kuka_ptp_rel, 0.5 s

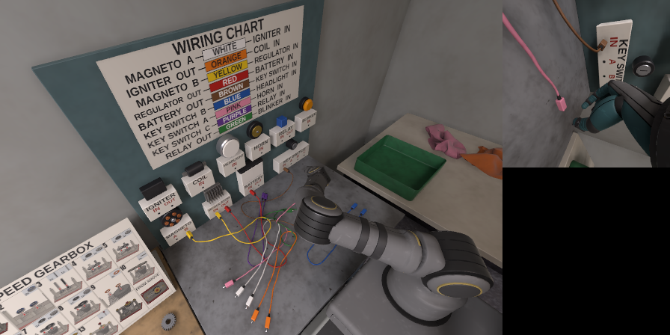R joints -39 77 -62 105 -47 -14 69, 528 -210 57, -9 -63 -77, 99 -14 0, 12, tips 13 22 105, 13 57 105, 5 36 62. Torso joints 596. Base. Camera 125 401 800, 60 -40 -69, -62 -78 -8

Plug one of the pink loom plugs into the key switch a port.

PTP_REL {A1 0.84, A2 7.66, A3 1.87, A4 -5.18, A5 5.82, A6 0.50, A7 0.44}
GRIP(11.8)
